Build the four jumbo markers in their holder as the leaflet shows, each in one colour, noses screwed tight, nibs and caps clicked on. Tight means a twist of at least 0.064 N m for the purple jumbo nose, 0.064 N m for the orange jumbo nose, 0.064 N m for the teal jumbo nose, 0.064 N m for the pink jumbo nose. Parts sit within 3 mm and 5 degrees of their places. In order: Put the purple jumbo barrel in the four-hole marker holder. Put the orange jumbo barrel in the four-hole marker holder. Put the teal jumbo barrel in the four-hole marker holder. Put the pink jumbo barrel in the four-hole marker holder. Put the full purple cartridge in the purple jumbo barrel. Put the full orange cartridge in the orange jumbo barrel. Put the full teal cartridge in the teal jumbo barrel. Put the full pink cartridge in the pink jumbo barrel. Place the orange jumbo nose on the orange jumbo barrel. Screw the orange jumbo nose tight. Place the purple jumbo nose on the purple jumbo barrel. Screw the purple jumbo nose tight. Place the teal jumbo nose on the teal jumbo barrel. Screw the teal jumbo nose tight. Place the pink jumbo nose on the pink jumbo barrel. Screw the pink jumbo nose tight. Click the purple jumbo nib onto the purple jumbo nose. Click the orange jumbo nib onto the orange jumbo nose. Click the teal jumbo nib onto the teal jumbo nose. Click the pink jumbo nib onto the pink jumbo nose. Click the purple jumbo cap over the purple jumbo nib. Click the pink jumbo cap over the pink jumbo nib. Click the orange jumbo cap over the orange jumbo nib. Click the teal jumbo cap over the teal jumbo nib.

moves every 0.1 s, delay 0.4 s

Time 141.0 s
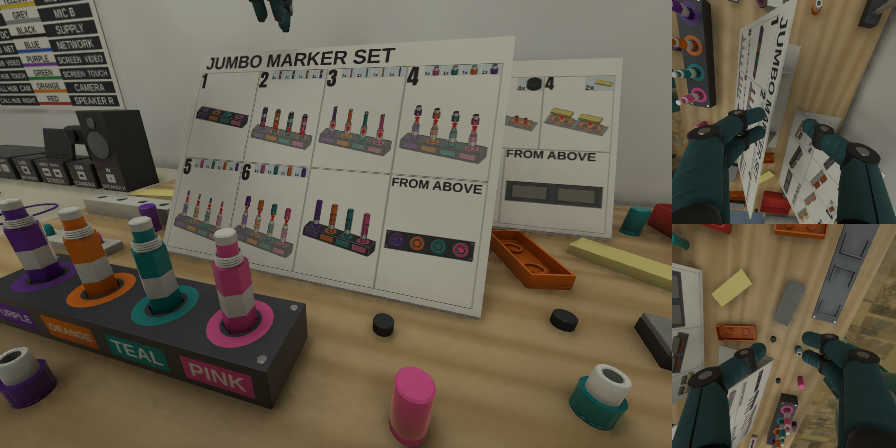C524 R580492293501600500502500400039t500471645i512528646m488528646e604432222 L479475369500600500515500599041t500529646i512471646m488472646e421432325 E540525

L461528524
L461532518
L461536513
L464540507
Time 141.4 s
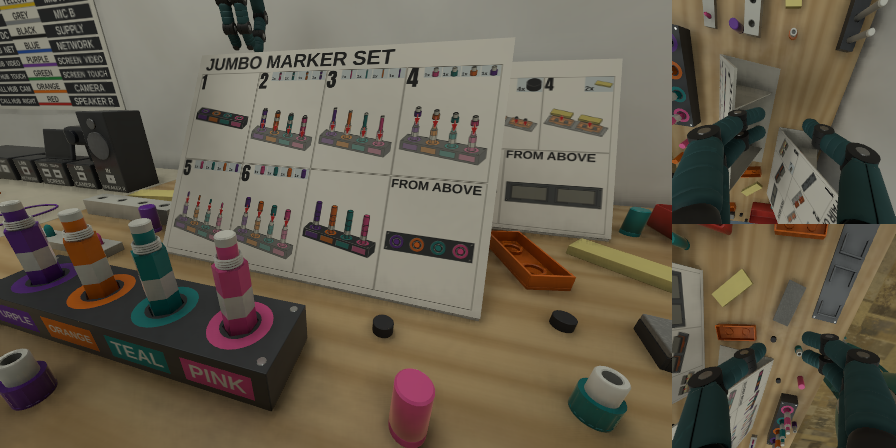C524 R580492293501600500502500400039t500471645i512528646m488528646e604432222 L464481386500600500515500599041t500529646i512471646m488472646e421435327 E540525

L469542502500500500500
L473545500
L477547500
L481549499
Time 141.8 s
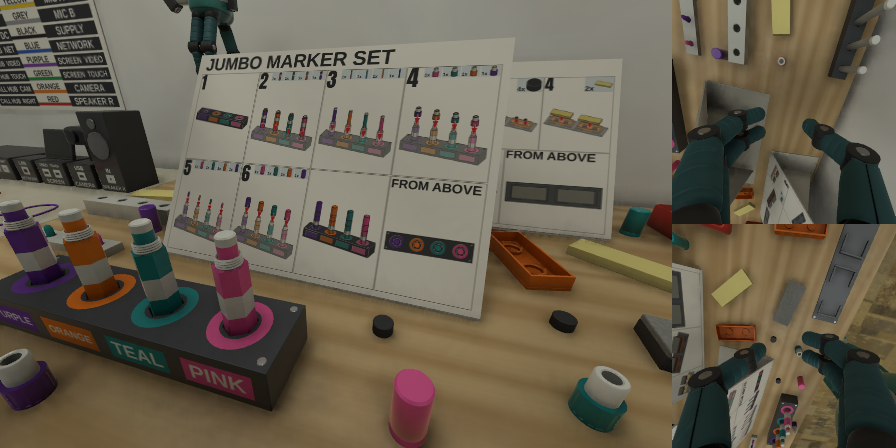C524 R580492293501600500502500400039t500471645i512528646m488528646e604432222 L447495394500600500515500599041t500529646i512471646m488472646e416441326 E540525

L485549498
L492544497
L498535497e505505504
L500523499e505504504
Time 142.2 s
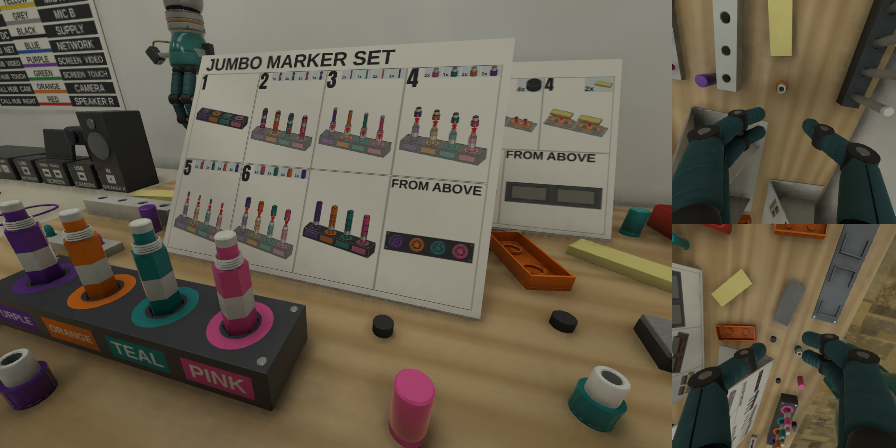C524 R580492293501600500502500400039t500471645i512528646m488528646e604432222 L434515395500600500515500599041t500529646i512471646m488472646e411446325 E540525

L501511501e504503503
L500505501
hold
hold
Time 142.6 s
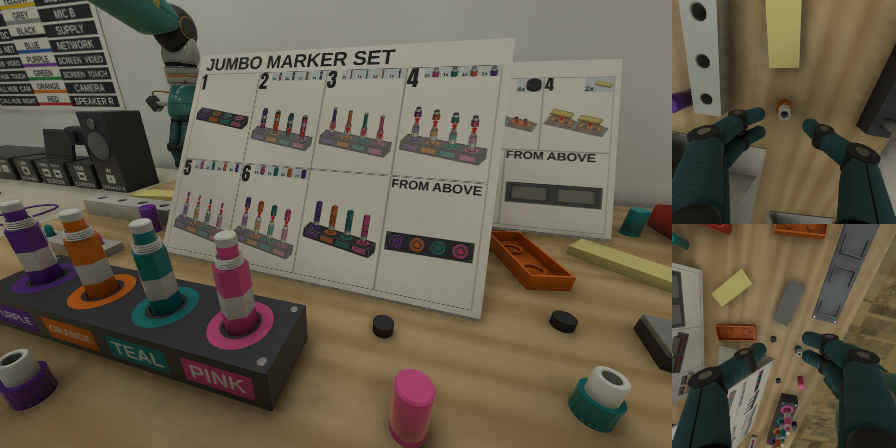C524 R580492293501600500502500400039t500471645i512528646m488528646e604432222 L430534394500600499515501599041t500529646i512471646m488472646e411450326 E540525

hold
hold
L502509501
L503517501
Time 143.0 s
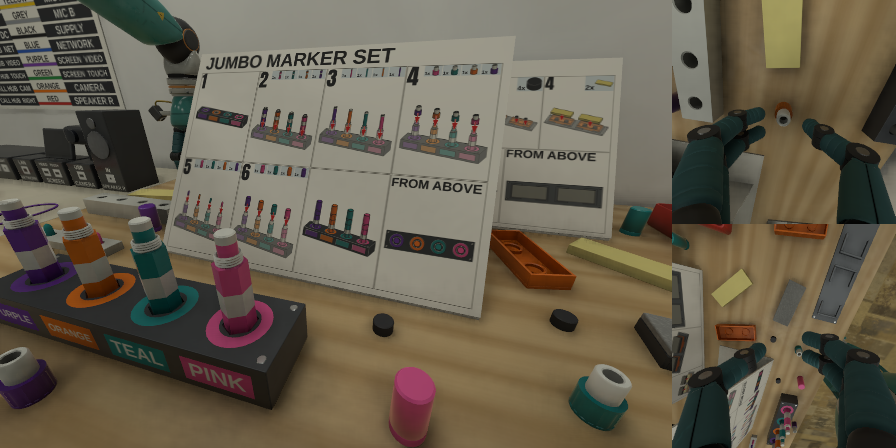C524 R580492293501600500502500400039t500471645i512528646m488528646e604432222 L430537394500600500515500599041t500529646i512471646m488472646e412451327 E540525

L502520501
L501518501
L501514500
L501509500
L500504500
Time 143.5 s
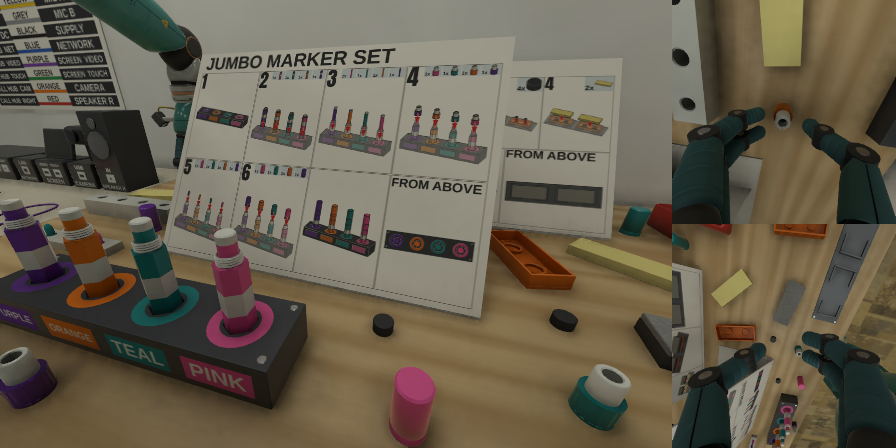C524 R580492293501600500502500400039t500471645i512528646m488528646e604432222 L431541394500600500515500599041t500529646i512471646m488472646e414452328 E540525

hold
L500500500
hold
hold
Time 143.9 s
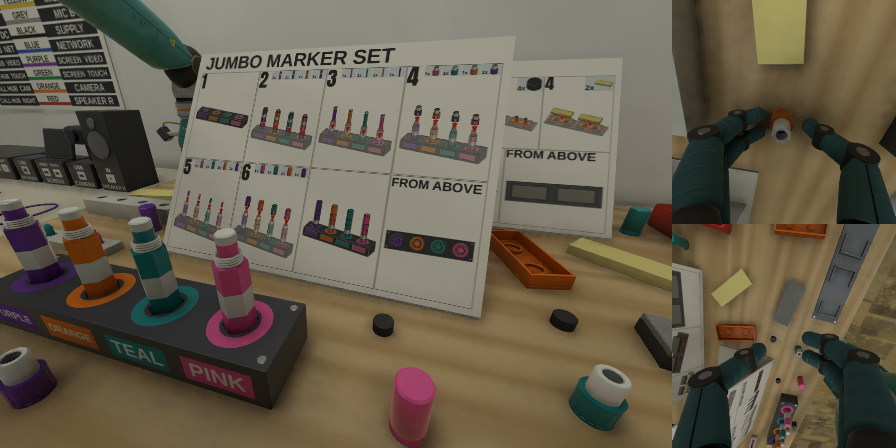C524 R580492293501600500502500400039t500471645i512528646m488528646e604432222 L432547395500600500515500599041t500529646i512471646m488472646e415455330 E540525

Lt500491500i500508500m500508500
Lt500488500i500512500m500512500
Lt500487500i500512500m500512500
Lt500494500i500511500m500511500
Lt500497500i500501500m500505500
Lt500495498i500502499m500501499
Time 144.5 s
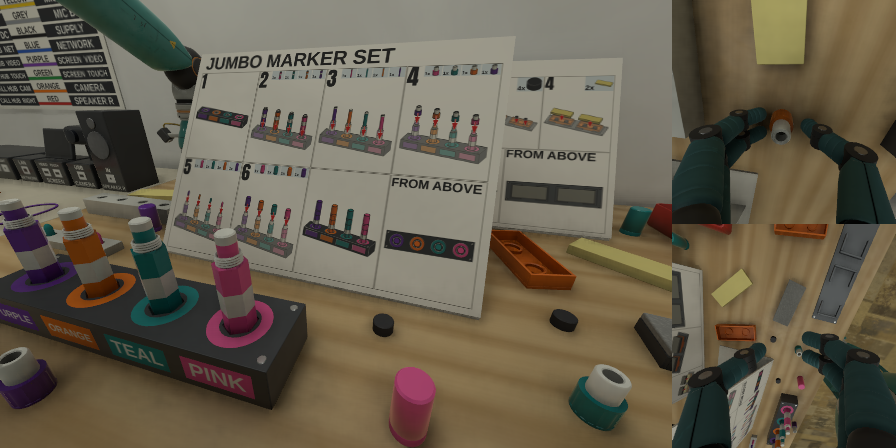C524 R580492293501600500502500400039t500471645i512528646m488528646e604432222 L432547395500600500515500599032t500525646i512475646m488475647e415455330 E540525

Lt500490496i500505498m500504498
Lt500486494i500509496m500508496
L500497500t500486494i500510496m500510496
L500492500t500487495i500511496m500510496
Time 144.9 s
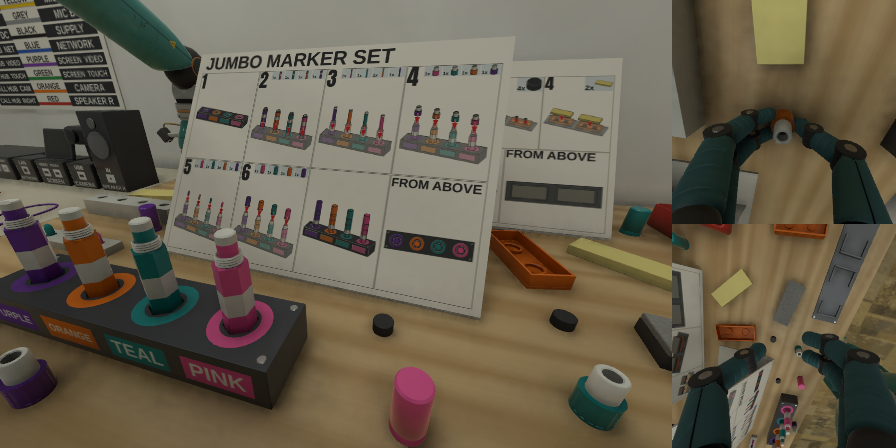C524 R580492293501600500502500400039t500471645i512528646m488528646e604432222 L432547395500600500515500599018t500518646i512483647m488484647e415455330 E540525

L500483498
L500472494
L502463489
L503459483
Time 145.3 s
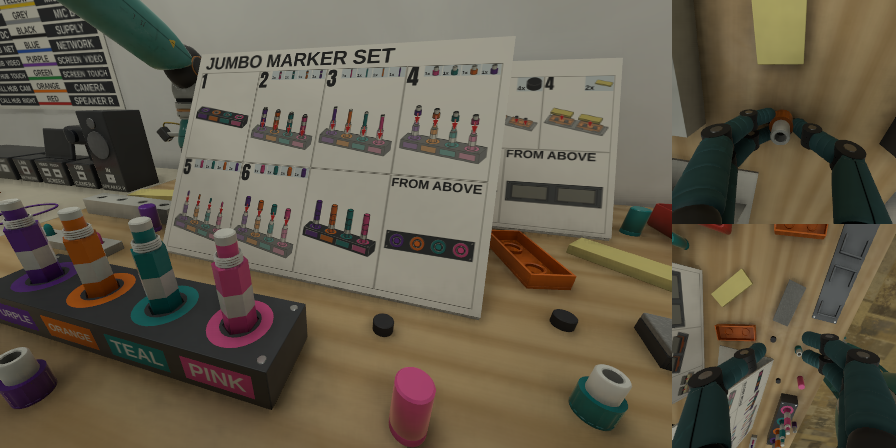C524 R580492293501600500502500400039t500471645i512528646m488528646e604432222 L432546395500600500515500599016t500516645i512483646m488483646e415455330 E540525

L504458481
L504458479
L505459478
L504460477
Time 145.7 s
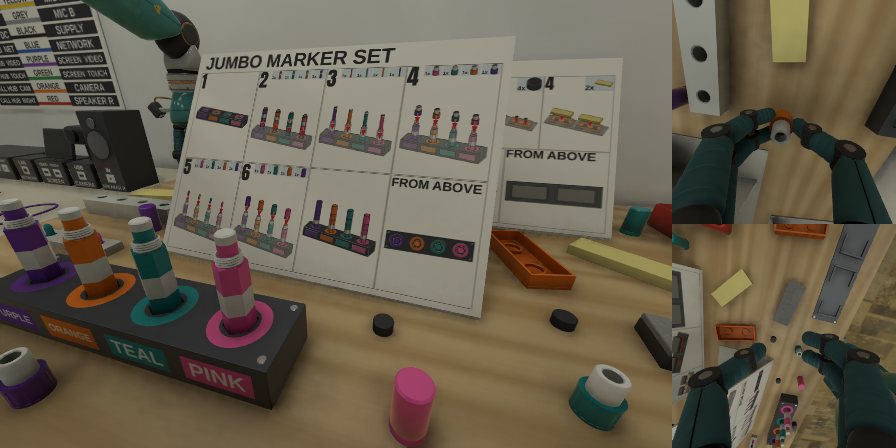C524 R580492293501600500502500400039t500471645i512528646m488528646e604432222 L432533391500600500515500599016t500516645i512483646m488484646e410450326 E540525

L503463477
L503469480
L503477486
L502485491
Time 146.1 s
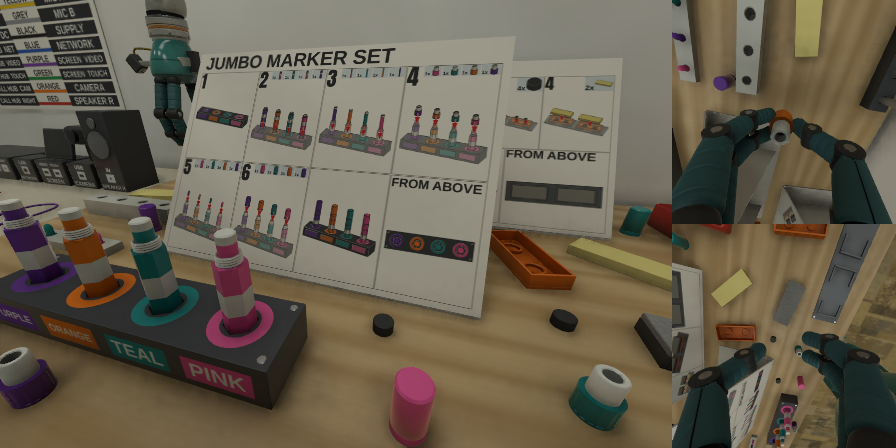C524 R580492293500600500502500400039t500471645i512528646m488528646e604432222 L434515382500600501515499599016t500516645i512483646m488484646e400445317 E540525

L501492495
L500497498
hold
hold
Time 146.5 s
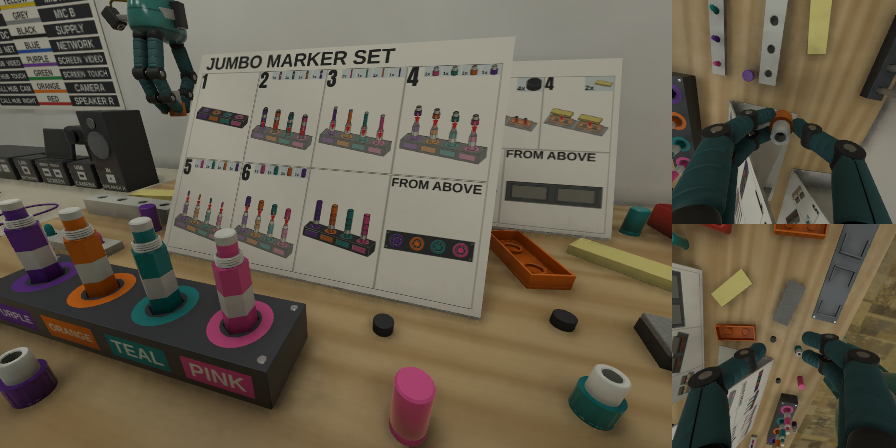C524 R580492293501600500502500400039t500471645i512528646m488528646e604432222 L435502374500600500515500599016t500516645i512483646m488484646e394444312 E540525

hold
B500499501
B501496504
B502491509
B503486513
B504481517
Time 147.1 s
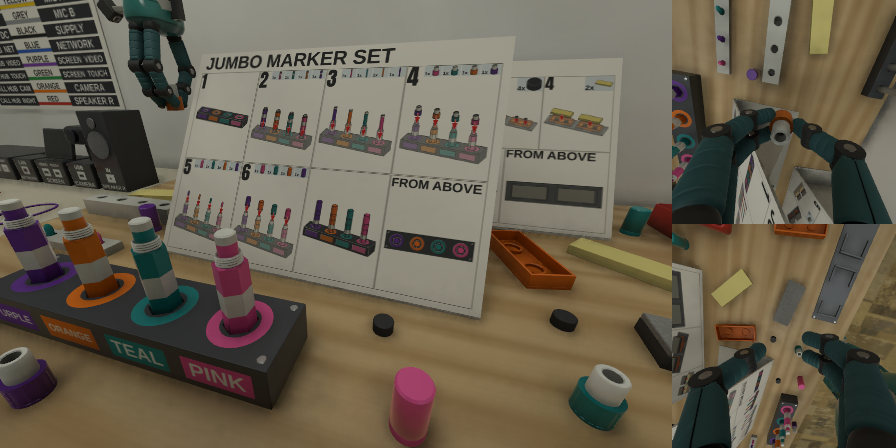C524 R580492293501600500502500400039t500471645i512528646m488528646e604432222 L435501373500600500515500599016t500516645i512483646m488484646e394444311 E540525

B505477521
B506474525
B506471528
B507469531
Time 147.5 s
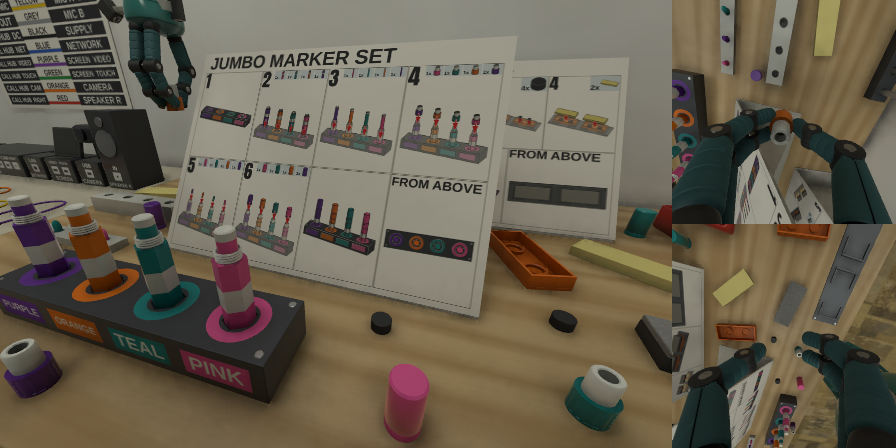C524 R580492293501600500502500400039t500471645i512528646m488528646e604432222 L435501373500600500515500599016t500516645i512483646m488484646e394444311 E540525

B508467533
B509465534
B509463535
B509463536
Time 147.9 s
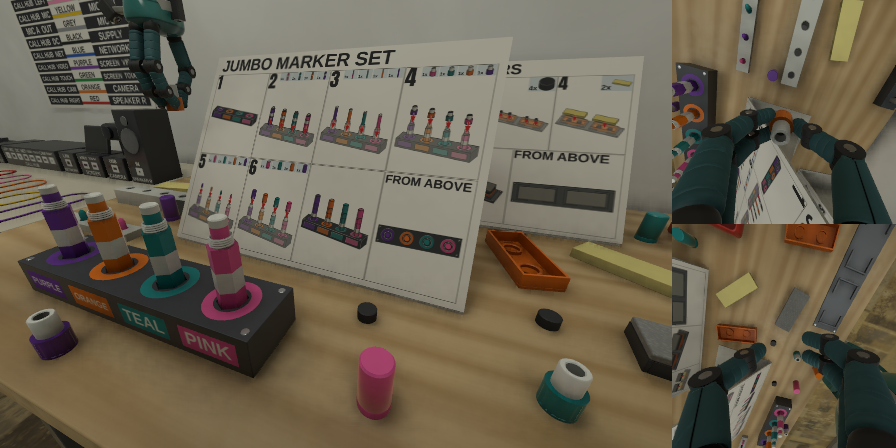C524 R580492293501600500502500400039t500471645i512528646m488528646e604432222 L435501373500600500515500599016t500516645i512483646m488484646e394444311 E540525

B508463536
B508465534
B508467532
B508468530
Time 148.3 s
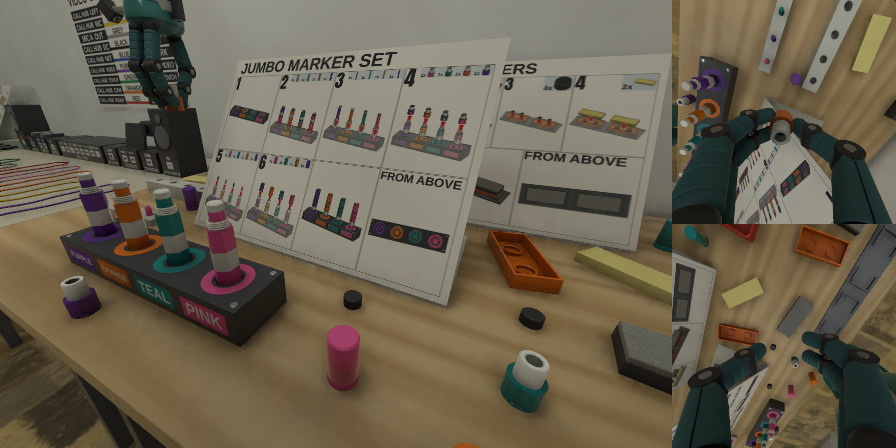C524 R580492293501600500502500400039t500471645i512528646m488528646e604432222 L435501373500600500515500599016t500516645i512483646m488484646e394444311 E540525

B507471528
B506474525
B505478522
B504482518
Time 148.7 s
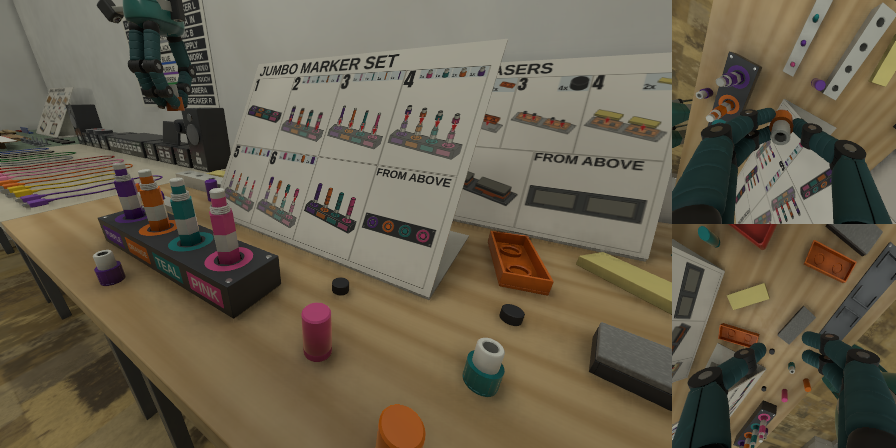C524 R580492293501600500502500400039t500471645i512528646m488528646e604432223 L435501373500600500515500599016t500516645i512483646m488484646e394444311 E540525

B503486514
B502490509
B501495504
hold
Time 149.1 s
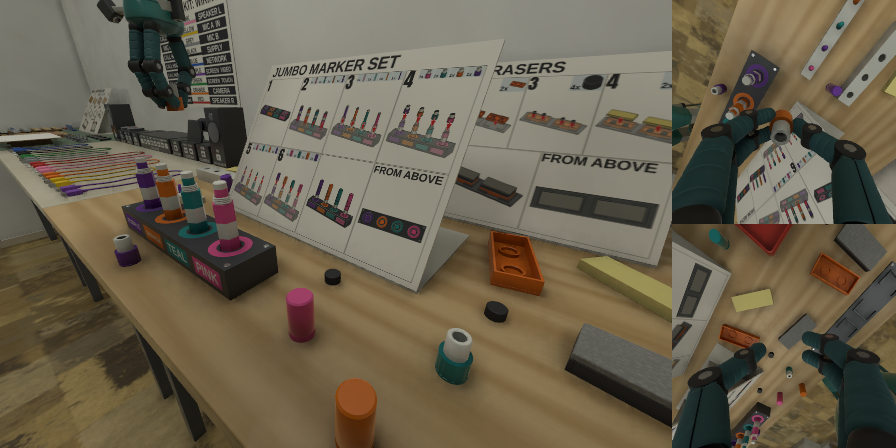C524 R580492293500600500502500400039t500471645i512528646m488528646e604432223 L435501373500600500515500599016t500516645i512483646m488484646e394444311 E540525

hold
L500502496500491500500
L501502491500482500500
L502503487500474500500
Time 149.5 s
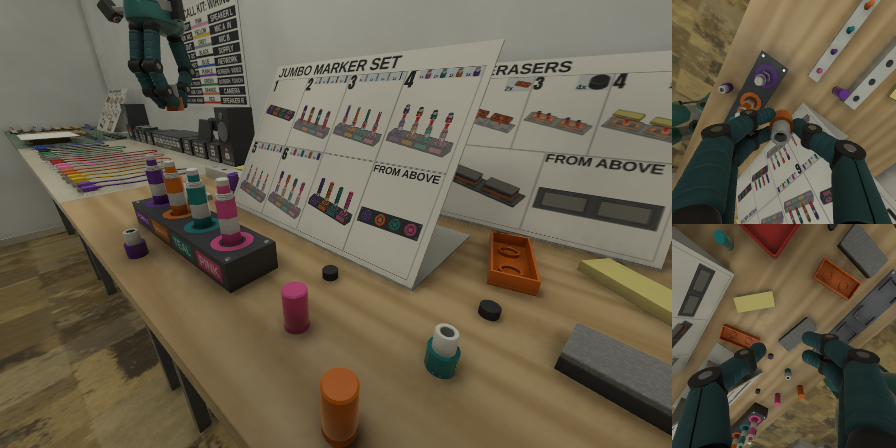C524 R580492293500600500502500400039t500471645i512528646m488528646e603432223 L435501373500600500515500599016t500516645i512483646m488484646e394444311 E540525

L502505485500468500500
L502505484500466500500
L502505484500466500500
L503505484500466499500
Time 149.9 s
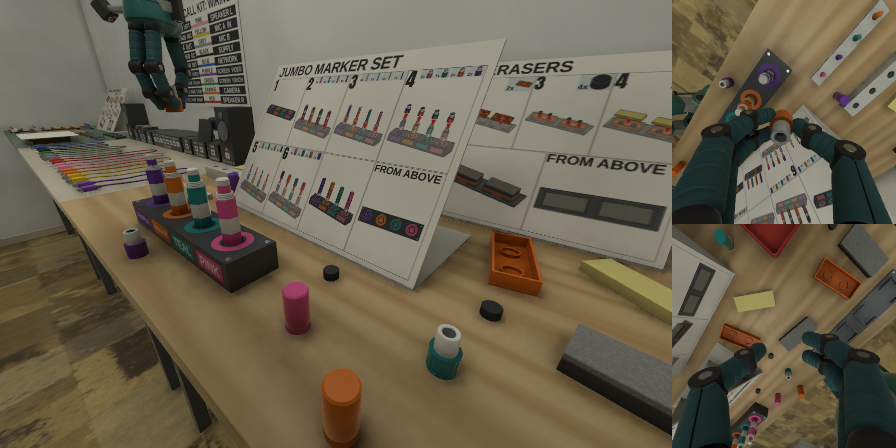C524 R580492293501600500502500400039t500471645i512528646m488528646e604432222 L436501371500600500502500600016t500516645i512483646m488484646e393445310 E540525

L504506484500465499500
L503507485499465500500e494504494
L502507486499466500500
L502508486500466500500
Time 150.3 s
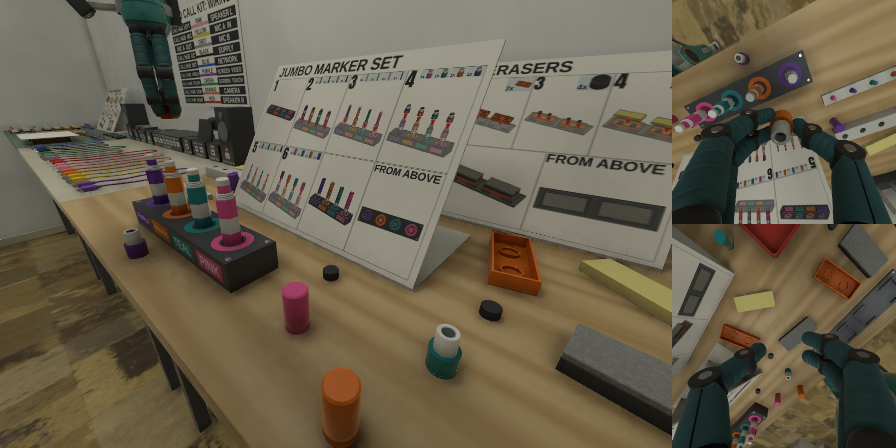C524 R580492293501600500502500400039t500471645i512528646m488528646e604432222 L436504364500600500453500589016t500516645i512483646m488484646e390445306 E540525

L501509486500465500500
L501511488499465500500
L501513490499467499500
L501513494500475499500
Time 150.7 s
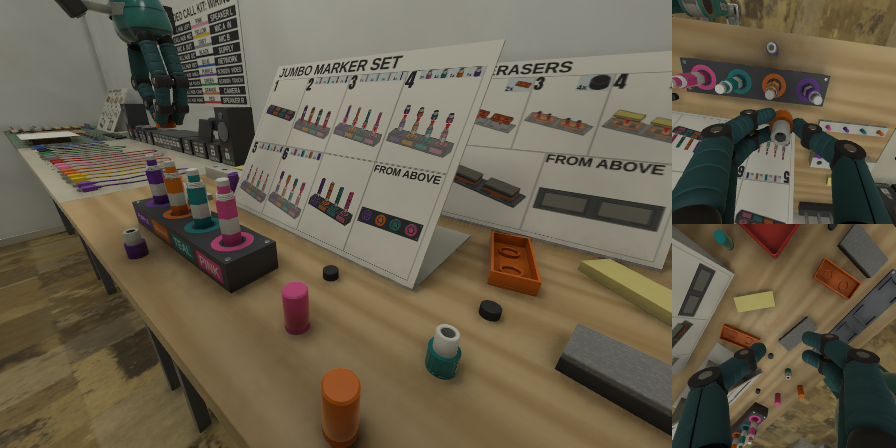C524 R580492293501600500502500400039t500471645i512528646m488528646e604432222 L438506358500600500415500553016t500516645i512483646m488484646e387446303 E540525

L501511497500484500500e499503500
L501508499500492500500
L500505500
L499503500
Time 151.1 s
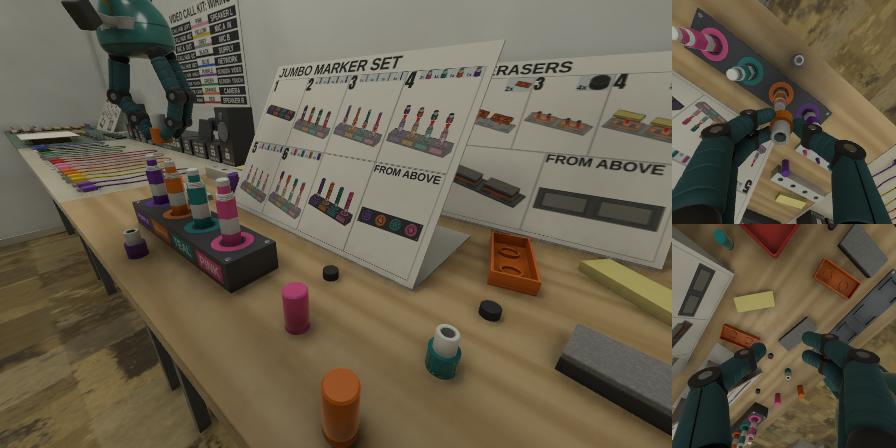C524 R580492293501600500502500400039t500471645i512528646m488528646e604432222 L439511352500600500400500504016t500516645i512483646m488484646e385445300 E540525

L500501500500500500500
hold
hold
hold
